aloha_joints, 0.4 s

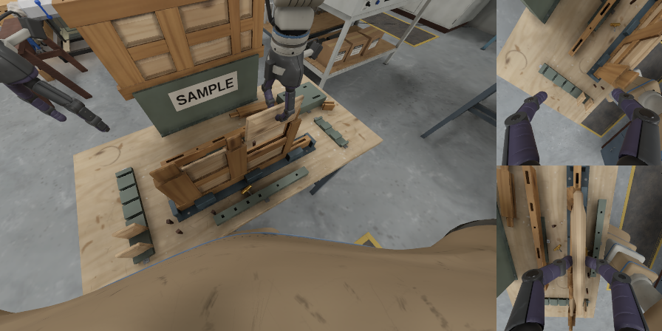R joints 130 7 -116 92 -68 37 -28, 401 -117 310, 0 0 -100, -93 -38 0, 13, tips 0 -16 144, 0 14 145. L joints 146 39 -128 106 -73 41 -145, 379 301 360, 2 -11 -99, -43 -90 9, 103, tips 0 60 146, 0 -60 147. Torso joints 517. Base. Camera 94 -7 609, 48 -7 -87, -13 -99 0
[2.552, 0.678, -2.234, 1.845, -1.278, 0.713, -2.528, 0.82, 0.000, 0.060, 0.146, 0.000, -0.060, 0.147, 2.271, 0.122, -2.019, 1.614, -1.187, 0.648, -0.492, 0.11, 0.000, -0.016, 0.144, 0.000, 0.014, 0.145, 0.517, 0.000, 0.000, 0.000]

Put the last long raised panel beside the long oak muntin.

[2.552, 0.678, -2.233, 1.845, -1.278, 0.713, -2.528, 0.82, 0.000, 0.060, 0.146, 0.000, -0.060, 0.147, 2.253, 0.105, -2.023, 1.629, -1.187, 0.614, -0.470, 0.00, 0.000, 0.008, 0.132, 0.000, -0.019, 0.126, 0.517, 0.000, 0.000, 0.000]
